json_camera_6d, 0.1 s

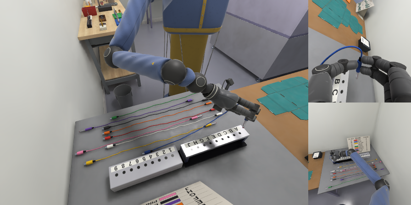R 385 50 560, 87 47 16, 15 8 -99, 5, tips 0 -15 159, 15 12 159, -15 12 160. Base. Camera 652, -5 -68 -73
{"arm": {"position": [0.385, 0.050, 0.560], "rotation": [0.476, -0.879, 0.001, 0.145, 0.078, -0.986], "gripper": 0.005, "thumb": [0.000, -0.015, 0.159], "index": [0.015, 0.012, 0.159], "middle": [-0.015, 0.012, 0.160]}, "base": [0.000, 0.000, 0.000]}

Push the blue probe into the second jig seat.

{"arm": {"position": [0.380, 0.053, 0.550], "rotation": [0.446, -0.863, -0.238, -0.021, 0.256, -0.966], "gripper": 0.000, "thumb": [0.000, -0.012, 0.157], "index": [0.015, 0.009, 0.157], "middle": [-0.015, 0.009, 0.159]}, "base": [0.000, 0.000, 0.000]}
